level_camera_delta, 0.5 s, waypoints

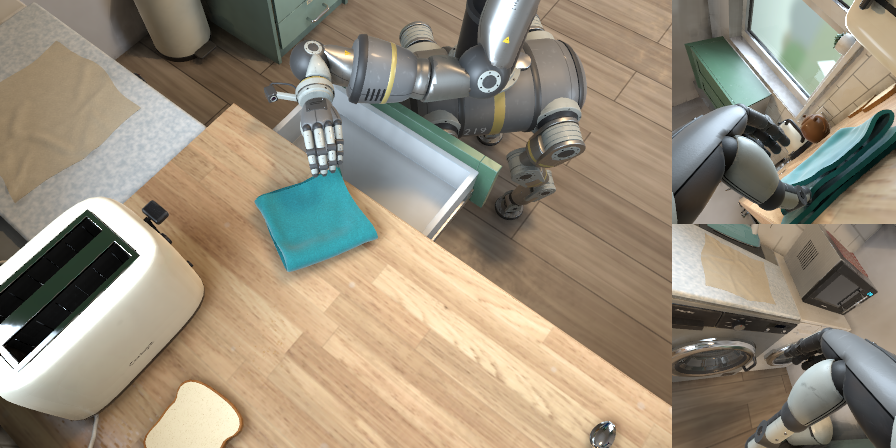R -158 581 932, -1 100 0, -100 -1 -9, 81, tips 13 -10 103, 18 89 104, 3 89 105, -11 90 102, -24 88 86. L -57 736 456, 10 61 -79, -8 80 60, 46, tips 13 -10 105, 17 -69 106, 3 -68 105, -11 -69 102, -23 -71 92. Camera 1696, -3 90 43, 100 4 0

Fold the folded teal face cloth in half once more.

R500500500 L515498477497500500501t499501500i500500500m500500500r500500500l500500500
